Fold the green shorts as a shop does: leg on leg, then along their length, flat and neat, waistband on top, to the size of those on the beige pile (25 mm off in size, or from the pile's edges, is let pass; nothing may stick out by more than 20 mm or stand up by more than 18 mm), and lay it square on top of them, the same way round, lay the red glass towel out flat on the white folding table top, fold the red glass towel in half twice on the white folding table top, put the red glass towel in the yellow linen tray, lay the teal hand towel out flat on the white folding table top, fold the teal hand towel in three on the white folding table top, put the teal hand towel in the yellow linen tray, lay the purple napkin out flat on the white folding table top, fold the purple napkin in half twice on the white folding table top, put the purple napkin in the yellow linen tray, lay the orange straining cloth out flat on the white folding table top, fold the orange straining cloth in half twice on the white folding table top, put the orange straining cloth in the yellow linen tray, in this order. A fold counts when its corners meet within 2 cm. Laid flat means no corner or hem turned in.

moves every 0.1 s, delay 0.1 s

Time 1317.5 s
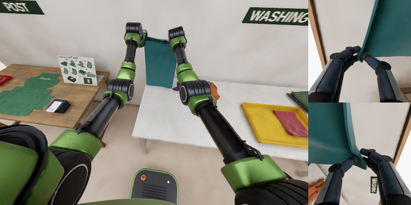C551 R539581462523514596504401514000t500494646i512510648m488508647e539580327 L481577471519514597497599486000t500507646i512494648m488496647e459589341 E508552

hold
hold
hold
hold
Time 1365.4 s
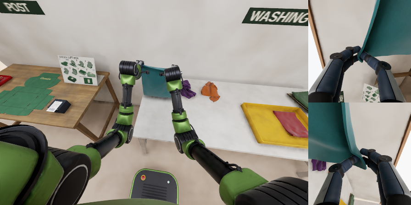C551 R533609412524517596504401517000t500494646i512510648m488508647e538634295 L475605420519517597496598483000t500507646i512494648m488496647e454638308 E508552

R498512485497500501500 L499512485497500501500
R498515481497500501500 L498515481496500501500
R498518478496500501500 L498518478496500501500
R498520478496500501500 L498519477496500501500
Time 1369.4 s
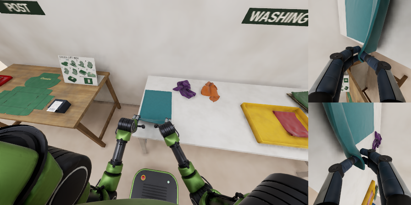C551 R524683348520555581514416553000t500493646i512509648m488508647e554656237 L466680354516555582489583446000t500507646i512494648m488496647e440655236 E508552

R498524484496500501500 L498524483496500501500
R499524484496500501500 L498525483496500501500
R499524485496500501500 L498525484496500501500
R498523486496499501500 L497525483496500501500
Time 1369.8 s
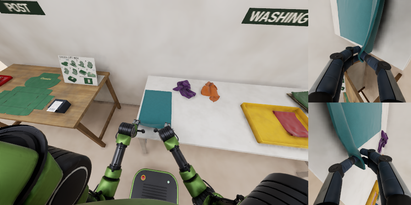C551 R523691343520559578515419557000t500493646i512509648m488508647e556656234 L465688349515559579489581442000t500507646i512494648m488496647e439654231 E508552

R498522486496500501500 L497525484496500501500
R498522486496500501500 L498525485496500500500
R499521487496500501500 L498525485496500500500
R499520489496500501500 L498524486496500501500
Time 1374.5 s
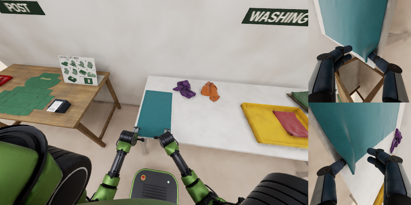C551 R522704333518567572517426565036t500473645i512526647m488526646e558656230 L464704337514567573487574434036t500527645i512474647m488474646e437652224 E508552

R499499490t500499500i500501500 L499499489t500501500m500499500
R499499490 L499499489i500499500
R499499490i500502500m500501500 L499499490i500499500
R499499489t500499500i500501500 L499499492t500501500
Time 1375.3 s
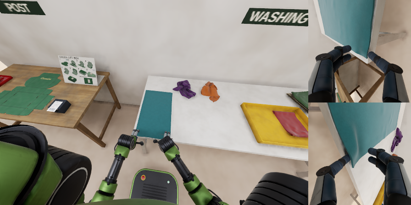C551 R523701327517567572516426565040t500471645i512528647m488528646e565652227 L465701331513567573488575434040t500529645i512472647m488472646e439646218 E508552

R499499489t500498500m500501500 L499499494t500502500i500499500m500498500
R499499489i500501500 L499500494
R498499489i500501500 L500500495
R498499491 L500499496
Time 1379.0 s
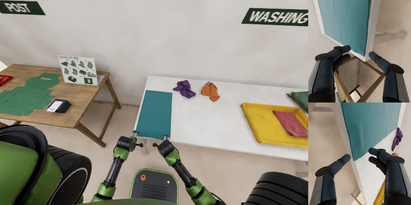C551 R523701321517567572516426565043t500469645i512529647m488529646e568651224 L464701328513567573488575434043t500531645i512471647m488470646e438645215 E508552

R500505499504499499500t500496500i500505500m500505500 L501505499504500500500t500504500i500495500m500496500
R501509499507498498500t500494500i500507500m500507500 L501509499506499499500t500506500i500493500m500493500
R502512499509498498500t500496500i500504500m500504500 L500512499508499499500t500504500i500496500m500496500
R503514498510498498500t500492500i500508500m500508500 L500514499509499498500t500508500i500492500m500492500
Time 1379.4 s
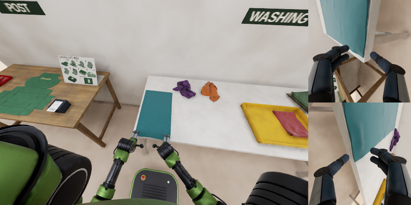C551 R523703321517563576514422561052t500465645i512534647m488534646e569651223 L464703328513563577489578438052t500535645i512466647m488466646e437644214 E508552

R503514498510498498500t500496500i500504500m500504500 L500513499510500498500t500504500i500496500m500496500
R502512498509498499500t500493500i500507500m500507500 L500511499509500498500t500507500i500493500m500493500
R502509498507498499500 L500509498507499499500
R501505499 L500505499
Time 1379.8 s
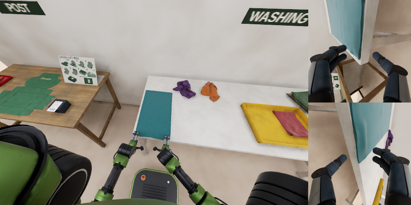C551 R524707321517553583511415552064t500459645i512540647m488540646e573650220 L464707328514554583491584447064t500541645i512460647m488460646e435642211 E508552

hold
hold
hold
R500502500501500500500t500499500i500501500m500501500 L500502501t500501500i500499500m500499500
R500505501t500498500i500502500m500502500 L500505502501501499500t500502500i500498500m500498500
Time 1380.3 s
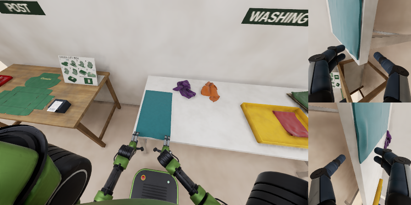C551 R524708321516551584510414550069t500457645i512542647m488542646e574650220 L464708328513552584491585449069t500544645i512458647m488458646e434642210 E508552

R501509502 L501509504
R501511503501500500500t500498500i500502500m500502500 L500512505t500502500i500498500m500498500
R500513504 L501513505501500500500
R500513504501500500500 L500514505501500500500
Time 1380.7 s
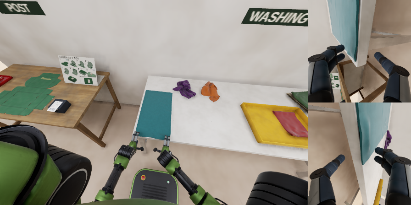C551 R524710322516550585510414549072t500455645i512544647m488544646e573650220 L465711329514551585491586450072t500545645i512456647m488456646e436643211 E508552

R500511503 L501512503
R501509502 L500509502
hold
R500503500 L500502500
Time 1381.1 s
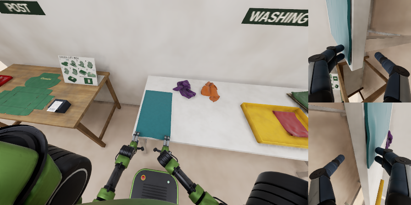C551 R524715323516550585510413549073t500454645i512545647m488544646e572650221 L465715331514550585492586450073t500546645i512456647m488456646e436644213 E508552

hold
hold
hold
R500501499 L500501500
R500502499 L500502500
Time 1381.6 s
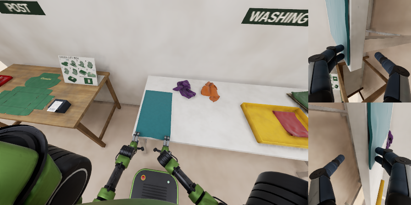C551 R524715323516550585510413549073t500454645i512545647m488544646e572650221 L465715331514550585492586450073t500546645i512455647m488456646e436644213 E508552

R500504497 L500503500
R500504496 L500504499
R500504494499500499500 L500504496
R500503493 L499503493500500500500
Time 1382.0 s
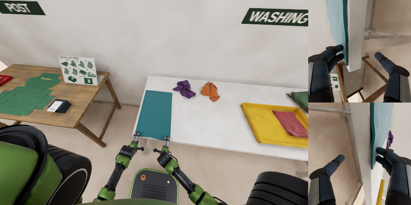C551 R524716322516549585510413548075t500454645i512547647m488547646e572650222 L465716331514550585492587451075t500546645i512454647m488454646e437644214 E508552

R500502492 L499502491
R499501491500500500500i500496500m500496501 L499501490
R499501491 L499501490500500500500i500504500m500503501
R499500491i500495500 L498501490t500499500
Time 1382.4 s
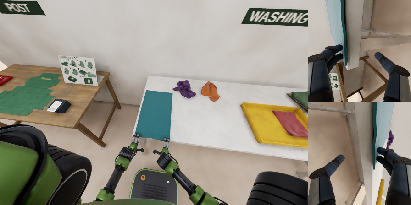C551 R524717320517549585509413549077t500454645i512548647m488548647e573650221 L464717328514550586492587451076t500546645i512452647m488453646e436643212 E508552

R499500491t500504500i500497500m500497500 L498500490t500496500i500503500m500504500
R499500492t500501500i500497500 L499500491t500499500m500503500
R499500493t500504500i500497500m500498500 L499500492t500496500
R499500494t500509500i500492500m500493500 L499500493t500502500i500503500m500503500
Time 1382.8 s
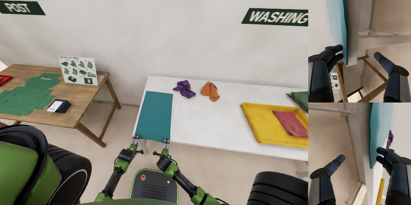C551 R523717317517549585509413548075t500456645i512548647m488548647e575650221 L464717325514549586492587451074t500544645i512453647m488453647e434642210 E508552

Rt500502500i500499500m500499500 Li500504500
Rt500496500i500497500m500496500 Lm500504500
Ri500497500m500496500 Lt500501500i500505500m500504500
Ri500496500 Lm500504500
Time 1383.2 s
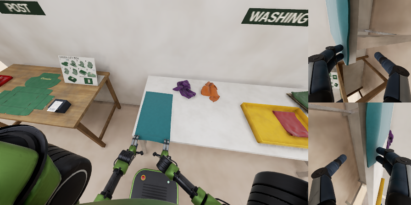C551 R523717316517549585509413549072t500458645i512547647m488547647e576649221 L464717324514550586492587451074t500545645i512454647m488454647e434641209 E508552

Ri500495500m500495499 Lm500504500
Rt500502500i500494500m500495500 Lt500498500i500505500m500505500
R501500501501500500500m500495500 L500500500501500500500t500496500i500503500m500503500
R501499502503500499500t500503500i500497500m500498500 L501500501503500499500t500497500i500503500m500503500
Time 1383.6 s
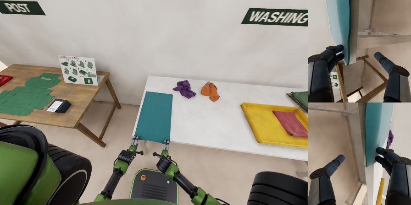C551 R523716316517549585509413548073t500455645i512546646m488545646e576649221 L464716324514549586492587451072t500545645i512455647m488455647e434641208 E508552

R502499504505501499500t500508500i500494500m500495500 L501499503505500499500t500495500i500505500m500505500
R502497505507501499500i500493500m500493500 L501497504507500499500t500491500i500509500m500509500
R502496506508500499500t500505500i500488500m500488500 L501495504508500499500t500495500i500512500m500512500
R501495505508500499500t500508500i500488500m500488500 L501495504508500499500t500492500i500512500m500512500
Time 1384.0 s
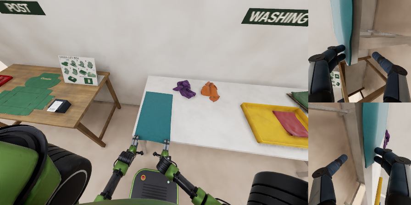C551 R524716317518543588509410543062t500462645i512541646m488541646e577649221 L464716325515544589493590457061t500538646i512460647m488460647e433641208 E508552

R501494505t500510500i500488500m500488500 L501494503i500512500m500512500
R501493504503500499500t500512500i500488500m500488500 L501493503503500499500t500491500i500512500m500512500
R501492504t500511500i500488500m500488500 L501492503t500488500i500513500m500512500
R501492503499500500500i500488500m500488500 L501492503499500500500t500497499i500502499m500502499
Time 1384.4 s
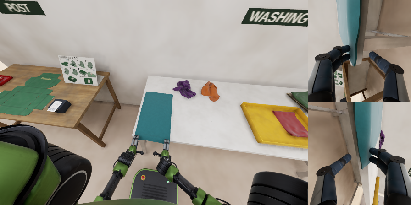C551 R524713319518538591508407537039t500473645i512529647m488529647e577649221 L464713326515538591494593463041t500530646i512472647m488472647e432640207 E508552

R501491502496500501500t500507500i500487500m500488500 L501492502496500501500t500493498i500506498m500506498
R501491502494500501500t500508500i500487500m500487500 L500491502494500501500t500494500i500508500m500507500
R501491501493500501500i500494500m500494500 L500491502493500501500t500489500i500511500m500511500
R500491502492500502500t500505498i500495498m500496498 L500490502492500501500t500497501i500504501m500503501
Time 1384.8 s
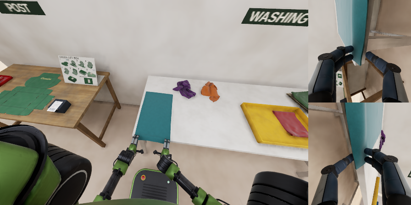C551 R524710320518542589508409541018t500482646i512518648m488517647e577649220 L464710327515542589493591458025t500522645i512479646m488479646e433640207 E508552

R500492502493500502500t500503500i500494499m500496499 L501492502493500501500t500496500i500505500m500505500
R500494502494500502500t500504501i500494500m500495500 L501493502494500501500t500496500i500505500m500505500
R500496501t500503501m500497501 Lm500505500
Rt500504500i500495500m500496500 Lt500496500i500506500m500505500
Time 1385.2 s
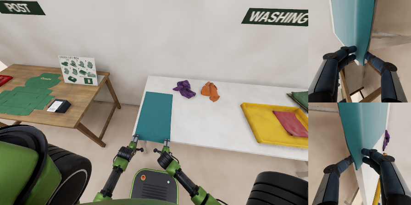C551 R524708320517550585510413549008t500487646i512512647m488512647e575649219 L465708328514549586492587451013t500516645i512486647m488485647e434641209 E508552

Rt500506500i500494500m500495500 Lt500496500i500505500m500505500
Ri500494500m500495500 Lt500496500i500505500m500505500
Rt500505500i500494500m500495500 Lt500496501i500506500m500505500
Rt500507499i500492499m500494499 Lt500496501i500506500m500506500
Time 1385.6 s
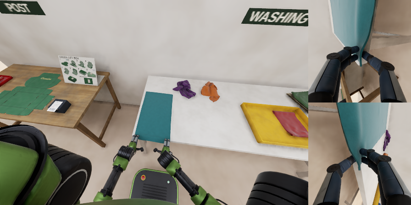C551 R524708320517550585510413549001t500490647i512508648m488509647e575649219 L465708328514550585492587451004t500512645i512491647m488490647e434641209 E508552

Rt500503499m500493499 Lt500495500i500507499m500507499
Ri500496498m500492499 Lt500493499i500508499m500508499
Rt500509496i500491496m500493497 Lt500495498i500504498m500505498
Rt500515493i500487494m500490495 Lt500490495i500508496m500509496
Rt500519491i500484493m500488493 Lt500484493i500513494m500513494
Lt500482491i500515493m500516493
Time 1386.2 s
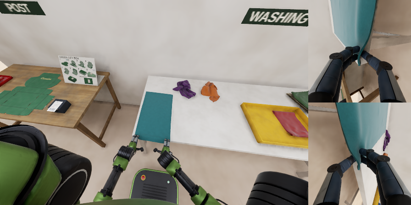C551 R524708320517550585510413549000t500491647i512507649m488508647e575649219 L465708328514550586492587451001t500510647i512493648m488491648e434641209 E508552

Lt500483492
Lt500483492
Rm500487495
L500501499
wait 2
R500496500 L501495500
R500491501 L501489501499500500500
R500484503500500499500 L501482504i500514494
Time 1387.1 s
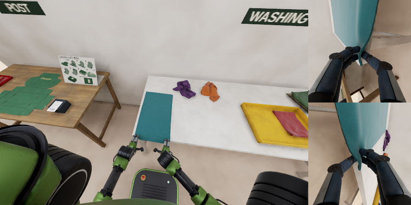C551 R524707320517550585510413549000t500491646i512507648m488508647e575649219 L465707328514550585492587451000t500510646i512494648m488491648e434641209 E508552

R500478506 L502477507499500501500
R500476511 L503474512
R501476515 L503474516
R502477518 L503476518
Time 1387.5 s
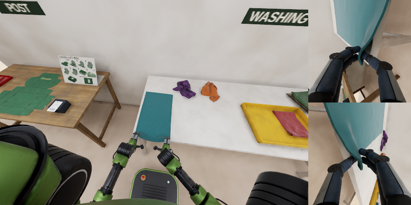C551 R524700323517550585510413549000t500492646i512506648m488508647e574650220 L465699331514551585491586450000t500510646i512494648m488492648e434642210 E508552

R503477519 L503477519
R503478520 L503478520501500500500
R503479520501501499500 L503478520
R503480521 L503479521
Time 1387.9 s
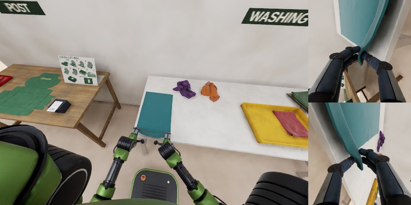C551 R525692329517550585510413549000t500492646i512506648m488508647e570651221 L466691337514551585491586450000t500510646i512494648m488492648e437645215 E508552

R504480520 L503479522501499499500
R504480521501500500500 L503480522
R504480521502500500500 L504480522501500500500
R503480521 L504480522502500500500
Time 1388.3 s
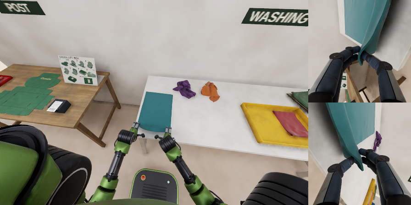C551 R526685337518549585509413548000t500492646i512506648m488508647e565652225 L467684345514550586492587451000t500510646i512494648m488492648e439647221 E508552

R504481521 L504480523
R503481521501500500500 L503479522
R504481521 L503479522501500500500
R503480521502500499500 L503479521
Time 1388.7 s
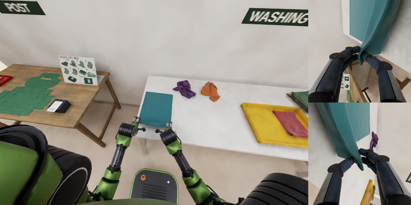C551 R527678344518548586509412547000t500492646i512506648m488508647e561653230 L468677353514548586492587452000t500510646i512494648m488492648e442650230 E508552

R503479521 L504479521501500500500
R503479520 L504479521501500500500
R503479520501500500500 L504480521502500500500
R503479520502500500500 L503480521
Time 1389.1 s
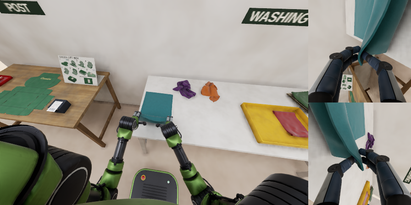C551 R527675352519546586509411546000t500492646i512506648m488508647e554656236 L468673361515548587492588453000t500510646i512494648m488492648e441655239 E508552

R503478520 L504479521502500499500
R504478520 L503478520
R504479520502500500500 L503478520
R503479520 L503478521502500500500
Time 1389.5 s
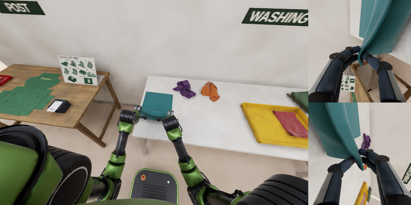C551 R528667359519545587509411544000t500492646i512506648m488508647e551656243 L469666369515546588492589455000t500510646i512494648m488492648e443656248 E508552

R503479520502500499500 L503478521
R503478520 L503479521
R503478520 L503479521501500500500
R504479520502500500500 L503479521502500500500
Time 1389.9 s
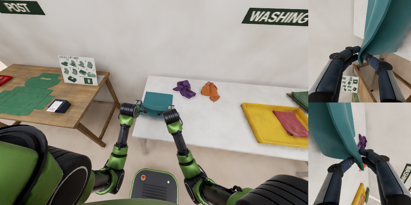C551 R529660366519543588509410543000t500492646i512506648m488508647e549655250 L470659376515545588492590456000t500510646i512494648m488492648e445656258 E508552

R504479520 L503479520
R503479520502500500500 L503479519502500500500
R503478520 L503478519
R503478519501500499500 L503478519
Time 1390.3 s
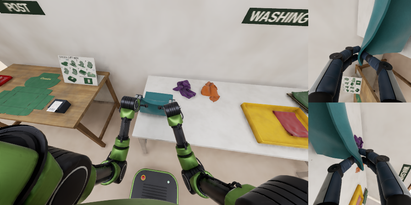C551 R530653374519542589509409541000t500492646i512506648m488508647e546654258 L471651384515543589492590458000t500510646i512494648m488492648e448655267 E508552

R503477519502500499500 L504477519502500499500
R503477519 L504477519
R504478519 L503477519
R504478519502500500500 L503478520502500500500
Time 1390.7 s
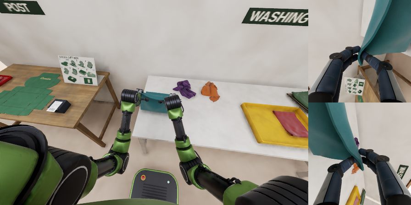C551 R531645381520540589508408539000t500492646i512506648m488508648e544651266 L472644391516541590493591459000t500510646i512494648m488492648e449653276 E508552

R504479521 L503480522
R503481522502500500500 L504482523502500500500
R503484524 L504484524
R504488525501500500500 L504488526
